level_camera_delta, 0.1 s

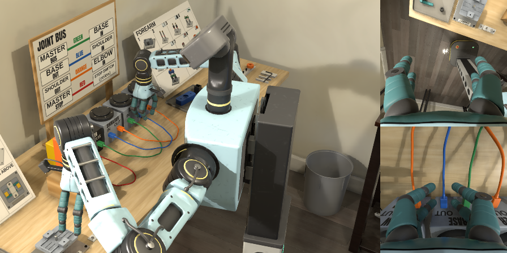R -152 1159 1849, 0 100 0, -52 0 -86, 28, tips 18 -22 131, 19 22 131, -19 23 131, -19 -22 131. L -238 908 1016, 0 100 0, 25 0 97, 112, tips 19 66 131, 19 -66 131, -19 -66 131, -19 66 131. Base. Camera 1221, 1 55 84, 100 -2 0

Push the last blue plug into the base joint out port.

R513479490500500500499t500500500i500500500m500500500r500499500 L500500500500500500500 B500500500
